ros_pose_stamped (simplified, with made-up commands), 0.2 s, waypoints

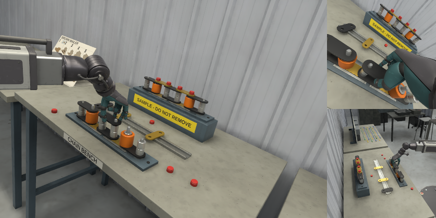R 669 -71 940, 0 9 -100, 100 9 0, 15, tips 13 22 124, 20 75 124, 5 29 74, -13 74 120, -28 85 105. Base. Camera 178 -720 1311, 73 59 -35, 68 -71 21
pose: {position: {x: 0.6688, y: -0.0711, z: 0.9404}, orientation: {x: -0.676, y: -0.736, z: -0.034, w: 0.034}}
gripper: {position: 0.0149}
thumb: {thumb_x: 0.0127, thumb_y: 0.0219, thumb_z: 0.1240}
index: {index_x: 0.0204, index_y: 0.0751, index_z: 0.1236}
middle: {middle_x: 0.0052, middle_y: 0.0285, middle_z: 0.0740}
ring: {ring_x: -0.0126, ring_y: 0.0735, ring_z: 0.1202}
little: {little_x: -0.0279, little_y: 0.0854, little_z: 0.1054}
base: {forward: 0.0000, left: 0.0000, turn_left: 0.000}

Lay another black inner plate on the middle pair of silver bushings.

pose: {position: {x: 0.6688, y: -0.0713, z: 0.9366}, orientation: {x: -0.676, y: -0.736, z: -0.033, w: 0.033}}
gripper: {position: 0.0000}
thumb: {thumb_x: 0.0106, thumb_y: 0.0525, thumb_z: 0.1139}
index: {index_x: 0.0203, index_y: 0.0613, index_z: 0.1221}
middle: {middle_x: 0.0052, middle_y: 0.0283, middle_z: 0.0744}
ring: {ring_x: -0.0110, ring_y: 0.0547, ring_z: 0.1152}
little: {little_x: -0.0278, little_y: 0.0856, little_z: 0.1062}
base: {forward: 0.0000, left: 0.0001, turn_left: 0.000}
